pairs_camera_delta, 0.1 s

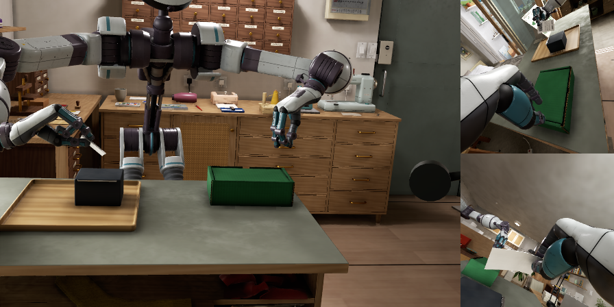R -367 -36 1333, 86 46 23, 50 -85 -15, 0, tips 22 52 152, 25 67 154, 9 55 79. L 163 -37 1573, -12 97 19, 74 -4 67, 14, tips 21 -39 155, 30 -80 157, 6 -65 149. Base. Camera 1361, 6 -97 -24

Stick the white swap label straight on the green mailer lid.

R: position x=+0 y=+0 z=+0 thumb thumb_x=+1 thumb_y=+7 thumb_z=-3 index index_x=+1 index_y=-8 index_z=-3 middle middle_x=+0 middle_y=+0 middle_z=+0 | L: position x=+0 y=+0 z=+0 grip=+56 thumb thumb_x=+0 thumb_y=+47 thumb_z=-2 index index_x=-7 index_y=-47 index_z=-4 middle middle_x=+2 middle_y=+12 middle_z=-50
